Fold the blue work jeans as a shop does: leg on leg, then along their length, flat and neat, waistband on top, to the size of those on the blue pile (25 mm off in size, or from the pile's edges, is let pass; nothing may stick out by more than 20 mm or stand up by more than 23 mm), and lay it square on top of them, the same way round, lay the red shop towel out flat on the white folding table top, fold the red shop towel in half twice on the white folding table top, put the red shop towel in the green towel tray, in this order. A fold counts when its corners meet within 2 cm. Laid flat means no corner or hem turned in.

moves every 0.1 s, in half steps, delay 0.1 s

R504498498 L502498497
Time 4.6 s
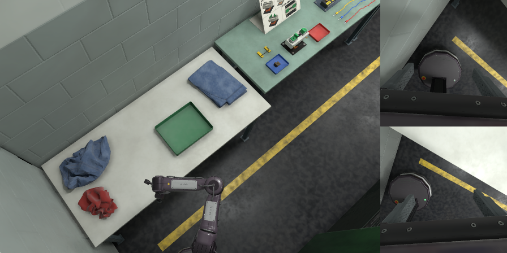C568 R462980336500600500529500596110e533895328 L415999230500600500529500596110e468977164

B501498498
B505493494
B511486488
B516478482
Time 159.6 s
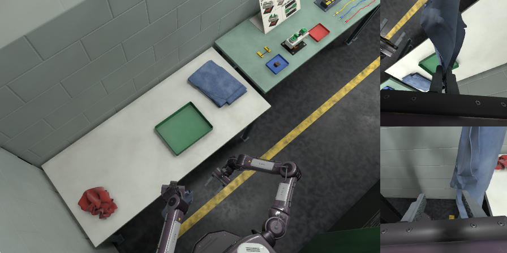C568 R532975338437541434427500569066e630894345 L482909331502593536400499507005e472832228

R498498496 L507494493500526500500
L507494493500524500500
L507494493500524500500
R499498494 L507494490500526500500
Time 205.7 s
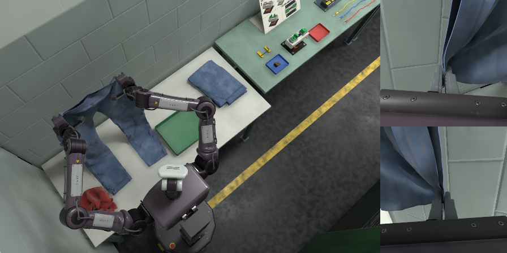C568 R407855462444547568470412536003e520835408 L340854407444547569530588464005e382839286

hold
hold
hold
hold
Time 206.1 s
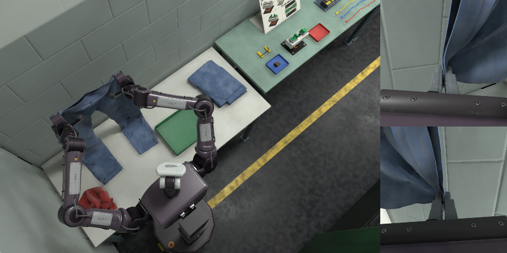C568 R405855464444547568470412536003e518835409 L339854408444547569530588464005e381839287

hold
hold
hold
hold
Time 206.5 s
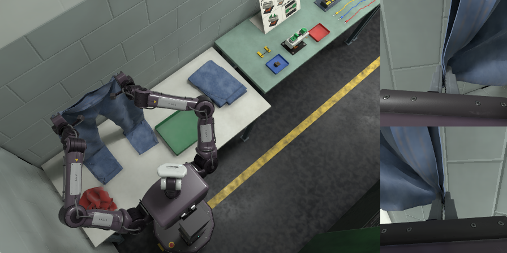C568 R405855463444547568470412536003e518835409 L339854408444547569530588464005e381839287

hold
hold
R505498496500500500500
hold
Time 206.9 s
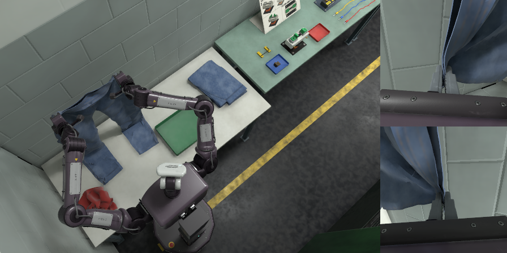C568 R405855463444547568470412536003e518835409 L339854408444547569530588464005e381839287

R504498498 L504498498500500500500
L503498499
hold
hold
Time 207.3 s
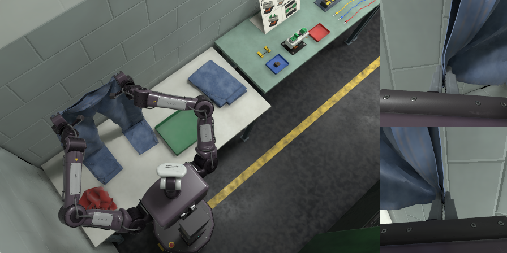C568 R405855463444548568469412537003e518835409 L339854408445547568530588463005e381839288

hold
hold
hold
hold
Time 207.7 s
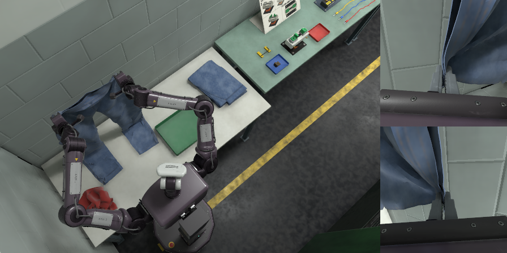C568 R405855463444548568469412537003e518835409 L339854408445547568530588463005e381839288

hold
hold
hold
hold
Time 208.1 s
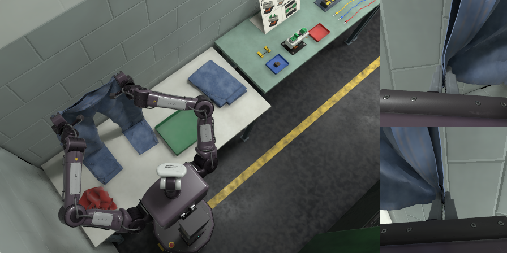C568 R405855463444548568469412537003e518835409 L339854408445547568530588463005e381839288

hold
hold
hold
hold
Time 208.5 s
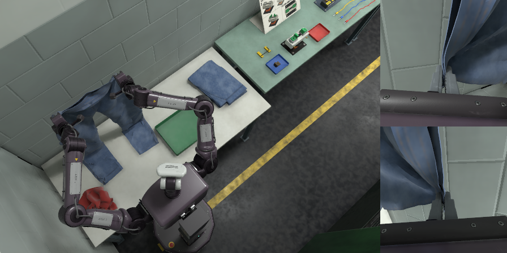C568 R405855463444548568469412537003e518835409 L339854408445547568530588463005e381839288

hold
hold
hold
hold
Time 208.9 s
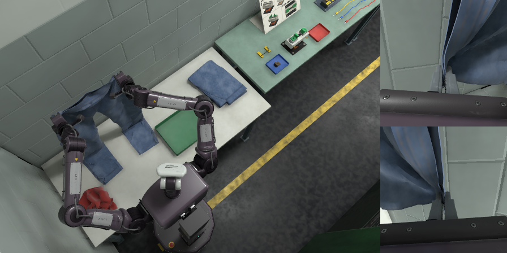C568 R405855463444548568469412537003e518835409 L339854408445547568530588463005e381839288

hold
hold
hold
hold
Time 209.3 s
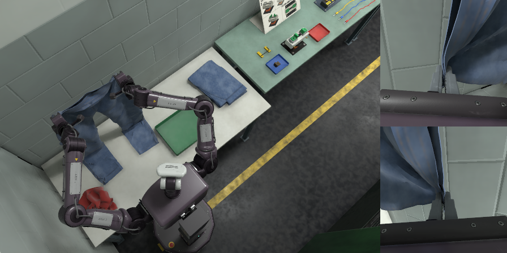C568 R405855463444548568469412537003e518835409 L339854408445547568530588463005e381839288

hold
hold
hold
hold
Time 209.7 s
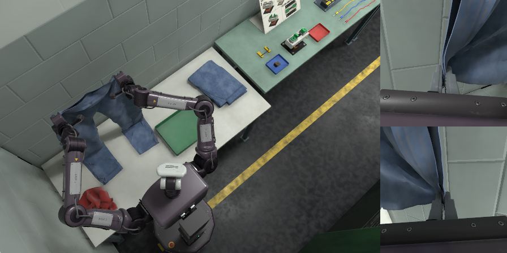C568 R405855463444548568469412537003e518835409 L339854408445547568530588463005e381839288

hold
hold
hold
hold
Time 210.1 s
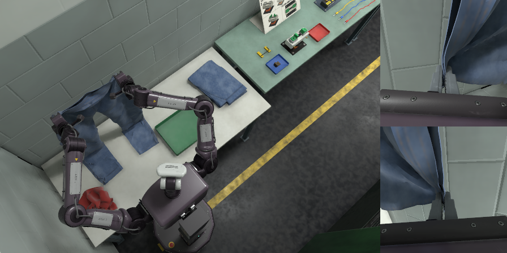C568 R405855463444548568469412537003e518835409 L339854408445547568530588463005e381839288

hold
hold
hold
hold
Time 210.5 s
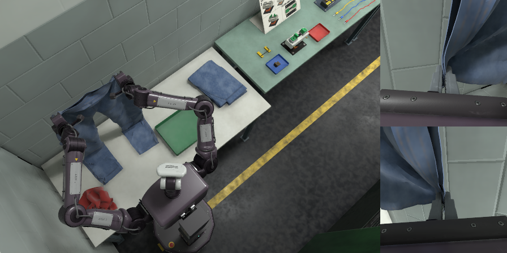C568 R405855463444548568469412537003e518835409 L339854408445547568530588463005e381839288

hold
hold
hold
hold
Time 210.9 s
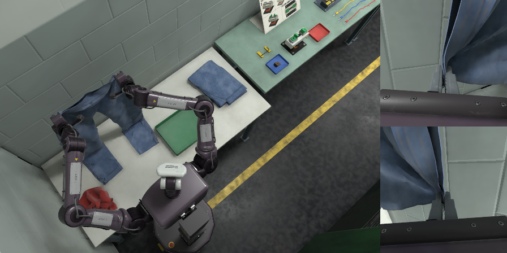C568 R405855463444548568469412537003e518835409 L339854408445547568530588463005e381839288

hold
hold
hold
hold
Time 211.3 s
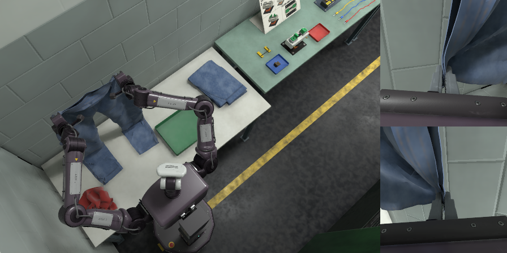C568 R405855463444548568469412537003e518835409 L339854408445547568530588463005e381839288

hold
hold
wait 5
R488516518 L487518515
R471536539 L471538536
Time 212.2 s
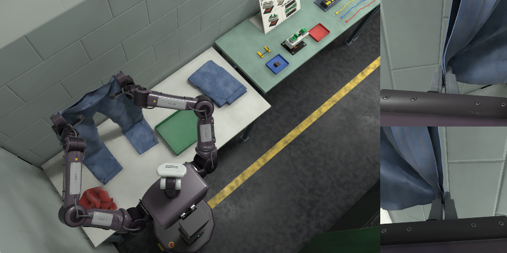C568 R405855464444548568470412536003e518835409 L339854409445547569530588464005e381839288

R464546550 L462548549
R465542551 L460546552
R470542547 L464542550
R476540542 L470538545e499520555
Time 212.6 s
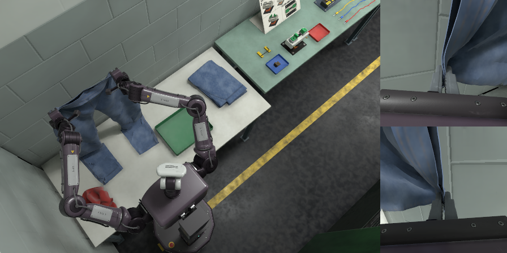C568 R395867477444548568469412537003e508842414 L328867422445548568531588463005e378844299

R475538541502502504500e456528509 L476538539
R472538541 L475540536
R475542534 L475544534
R482548524 L478548526
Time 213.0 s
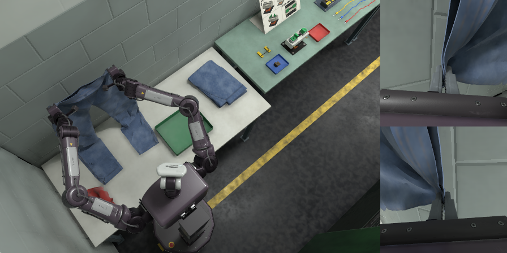C568 R390875485444547568470412537003e502846415 L322875430445547568530588463005e378847307

R497554505 L493552507
R512558486503500502500 L512556486502500504500
R527556467e522512515 L527558467e481518478
R534556458 L532560456503500502500
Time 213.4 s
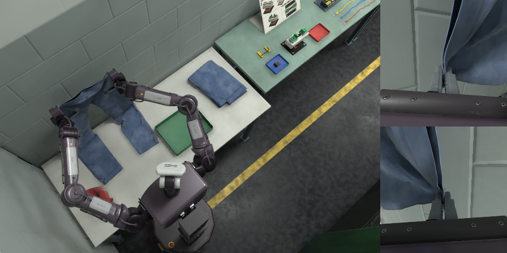C568 R388889486444546569471411536003e501851418 L321889431444547569529588464005e375852308

R535558456503500502500 L532562456
R530566460 L527564463502498501500
R528570466 L527564467502500501500
R529570469502500501500e513516513 L528566466502500501500e478536475
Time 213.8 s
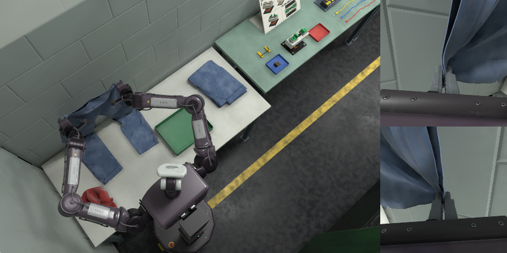C568 R395903477444545570472411535003e508853422 L328903422443545569528589465005e370856300

R532568466 L531564461
R535566463501500503500 L533564455502500501500
R534564460502500504500e514538519 L535562456503500502500e484540474
R531564461 L535560459
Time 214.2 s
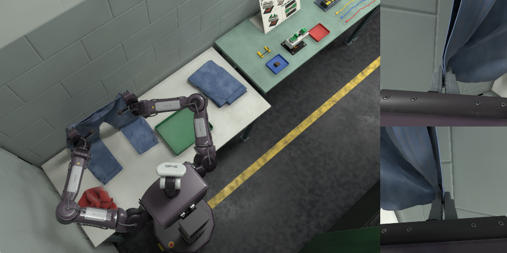C568 R402919470443544570473410534003e513857425 L334918414443544570528590466005e366863292

R530566463 L535564463501500503500
R529566464502500501500 L534566468e490540490
R529568464503500502500e504546515 L533566469502500501500
R528566466 L530562467503500502500e490548483
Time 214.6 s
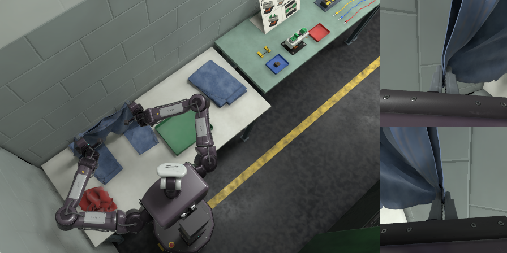C568 R408934461443542570473409533003e515864428 L341933406443543570527590467005e363872287

R531566465e504540512 L532562464
R530558463503500502500e509546511 L529558461e494542484
R523536477 L518534476502500501500
hold
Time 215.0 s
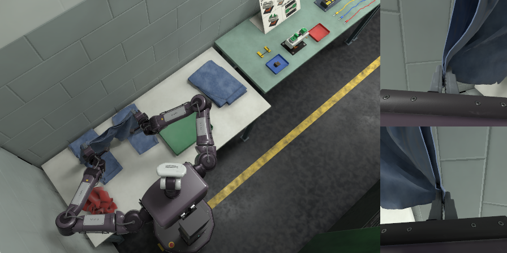C568 R414948454443541571474409532003e518874431 L347947399442542570526591468005e362881282

L503496499
L503498499
R501498498
hold
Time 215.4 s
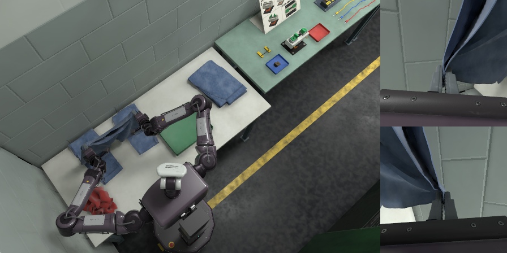C568 R414949454442541571474409532003e518875431 L347947399442541570526591468005e362882282

hold
hold
R504500498 L502498497
R503508499e497514501 L501508498e499514504
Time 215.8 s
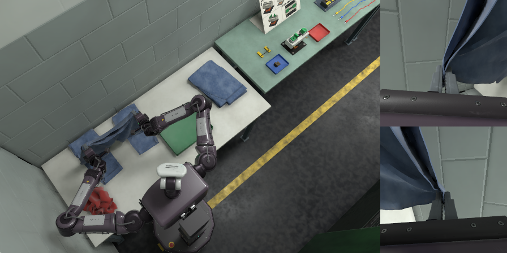C568 R414949454442541571475409532003e518875431 L347947399442541570526591468005e362882281

R503518499e497526501 L503520499e499526504
R503530499e496534499 L503530499e501532506
R503538499e494540498 L501538498e500540507
R504546498e493546500 L502546497e500546507
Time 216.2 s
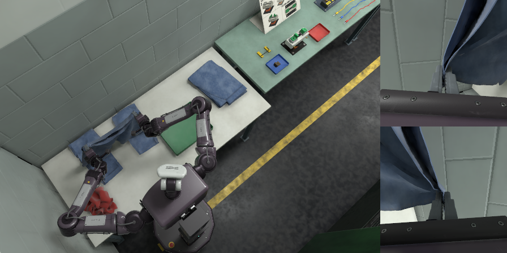C568 R414955454442541571474409532003e518880431 L347953399442541570526591468005e362887282

R502548497e493548500 L502548497e500548507
R502546497e493546500 L504546498e500546507
R503540499e496544499 L503540499e498544506
R503536499e497542501 L501538498e499542504
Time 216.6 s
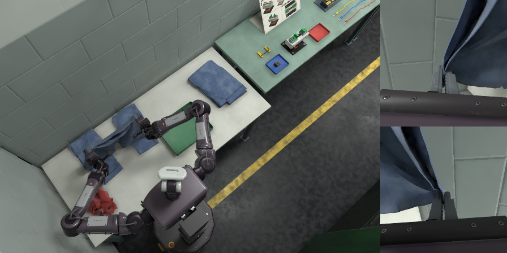C568 R414966454442541571474409532003e517890431 L347964399442541570526591468005e362897282

R504534498e496538499 L502536497e499538504
R502536497e496540499 L504536498e499538504
R501536498e496540499 L503534499e499540504
R503536499e496538499 L501536498e499538504
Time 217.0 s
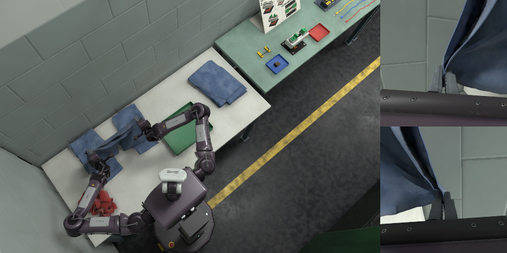C568 R414975454442541571474409532003e517899431 L347973399442541570526591468005e362906282

R503534499e496536499 L501534498e499536504
R503530499e496536499 L504532498e499536504
R501534498e496540499 L504536498e499538504
R502536497e496540499 L501536498e499538504
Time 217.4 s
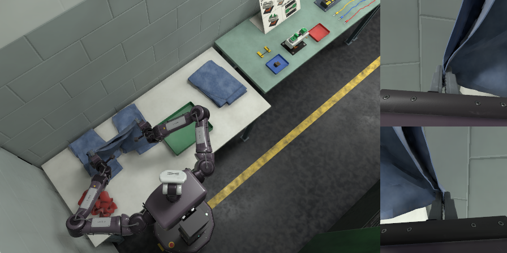C568 R414983454442541571474409532003e517907431 L347981399442541570526591468005e362914282

R504536498e496538499 L501534498e499538504
R503534499e496538499 L501536498e499538504
R503536499e496540499 L501538498e499540504
R503532499e498540499 L503532499e501540503
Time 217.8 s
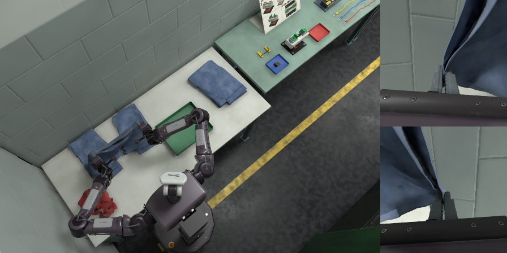C568 R414991454442541571474409532003e517915431 L347990399442541570526591468005e362923282

R501524498e503538499 L504522498e500536500
R501510498 L502510497
R504502498
L503498499
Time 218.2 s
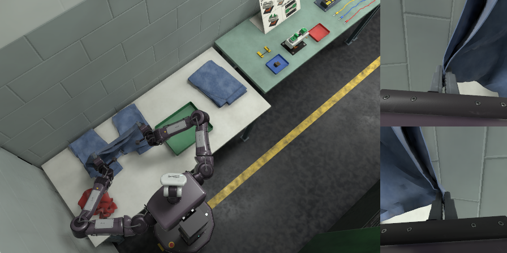C568 R414996454442541571475409532003e518922431 L347994399442541570526591468005e362930281

hold
hold
hold
hold
hold
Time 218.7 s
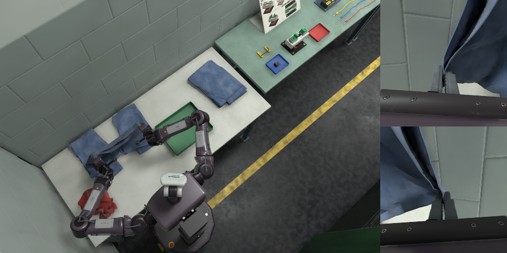C568 R414996454442541571474409532003e518922431 L347994399442541570526591468005e362930282

hold
B497500500
B490500500
B480500500
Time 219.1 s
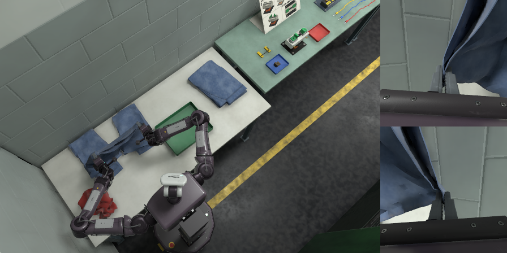C568 R414996454442541571474409532003e518922431 L347995398442541570526591468005e362930281

B470500500
B461500500
L504494493502500501500 B453500500
B446500501
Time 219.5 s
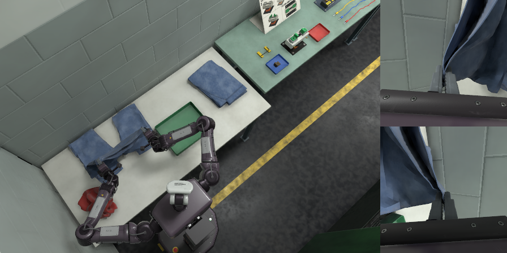C568 R426996440442540571475409531003e530922417 L359994384442541571526591468005e373930267

B441500501
B438500500
B435500500
B434500500
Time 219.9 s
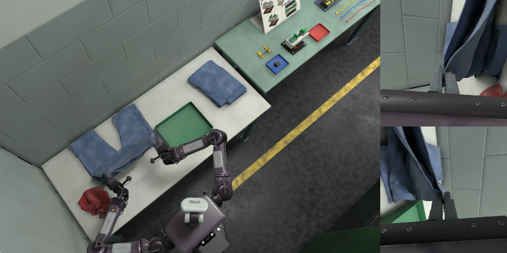C568 R441996421442541571475409531003e543922401 L374994366442541570526591469005e386930251

B434500500
B436500500
B439500501
B445500501
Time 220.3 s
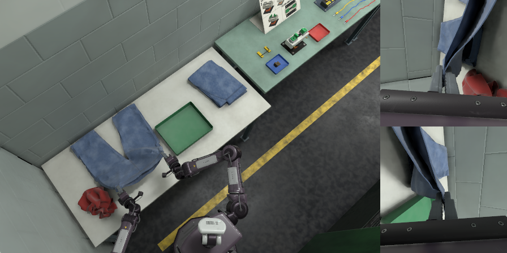C568 R460996399442540571475409531003e561922379 L393994343442541570526591469005e405930229

B451500500
B458501500
B466501500
B476500500
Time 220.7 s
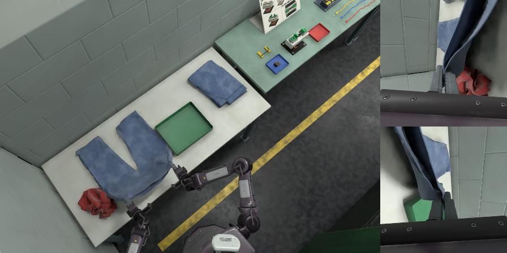C568 R473996383442540571475409531003e575923361 L406994327442541570526591469005e420930212

B485499500
hold
hold
hold
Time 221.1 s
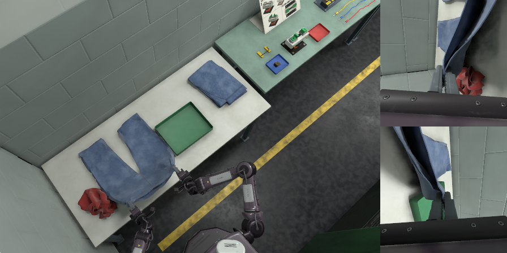C568 R476996379442541571474409531003e580923356 L410994323442541570526591469005e424930206

hold
hold
hold
hold
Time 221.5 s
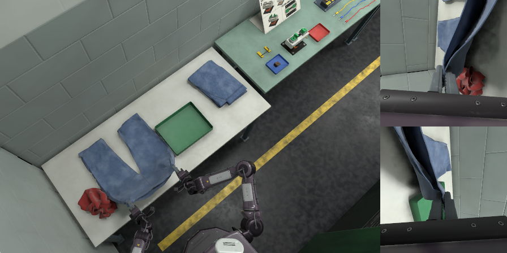C568 R476996378442540571474409531003e580922356 L409994323442541570526591469005e424930206

hold
hold
hold
hold
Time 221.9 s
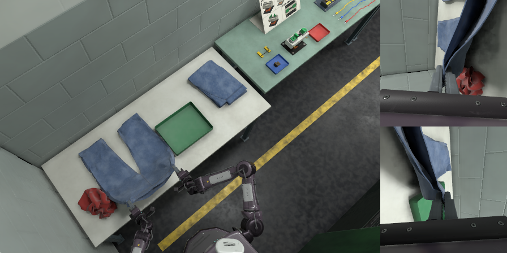C568 R476996379442541571474409532003e580922356 L409994323442541570526591468005e424930206

R509522487505500503500 L511524488505500503500e498524503
R515550478507500507500e476518500 L515552481508500506500e498546506
R517560475509500508500 L515566478507500507500e498554513
R520560477510500507500 L516564480509500508500e501556520
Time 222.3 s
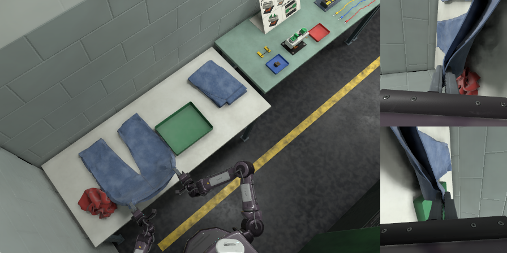C568 R479999375441536572478407528003e575924356 L412999320441536572523593472005e424937206

R515550481508500506500e448514491 L516556480510500507500e504552522
R511544483505500506500e482552502 L513546480508500506500e505550518
R513542485505500506500e501584506 L515542481507500507500e508550517
R517550485508500506500e497602501 L516548484507500507500e511558520
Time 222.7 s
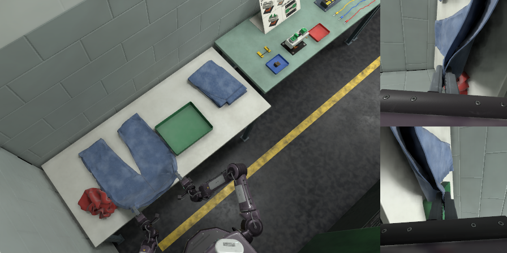C568 R480999372440531574481405524003e569929355 L414999317440530574519595477005e424946209

R519554486510500507500e485604490 L516552487508500506500e514564519
R518558484509500508500e480602479 L516556484508500506500e520570513
R516554480510500510500e480596472 L514556483509500508500e526574508
R515552481510500510500e487592469 L513556485509500508500e530572509
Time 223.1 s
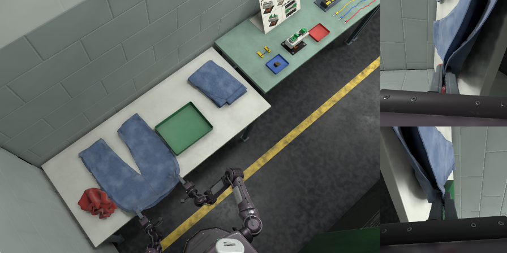C568 R484999369439524575485403519003e567951354 L417999314438524575515597482005e427959212

R513552487510500510500e498586467 L511554488510500507500
R510550492510500510500e503582463 L508550491512500508500e535564512
R507550493510500510500e505576460 L508550491510500510500
R507550493510500507500e506572458 L508554491509500508500e541562514
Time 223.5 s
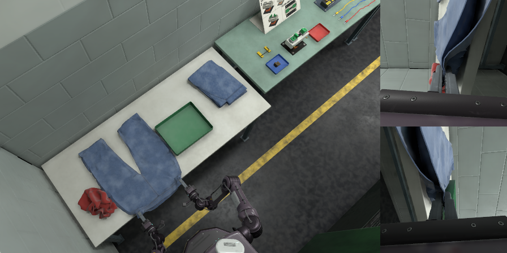C568 R486999366437514577491401511003e565970346 L419999311437514577509599489005e434974214

R506548495510500507500 L509550494510500507500
R507532497505500506500e507542468 L506534495e534542506
R504510498 L502510497
hold
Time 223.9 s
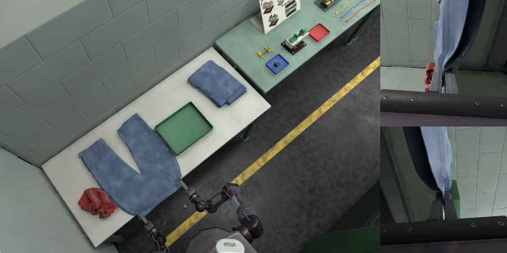C568 R487999365437507577496400506003e566983337 L420999310437507577505600495005e443985216

hold
hold
hold
R502498501 L502498501501500503500
hold
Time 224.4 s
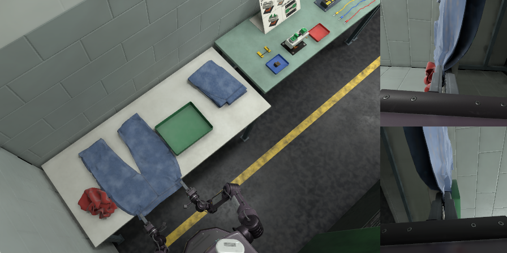C568 R487999365437507577496400506003e567984337 L420999310437507577505600494005e443985215

R502500501 L501498498500500500500
L501498498
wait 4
L501500498500500500529
hold
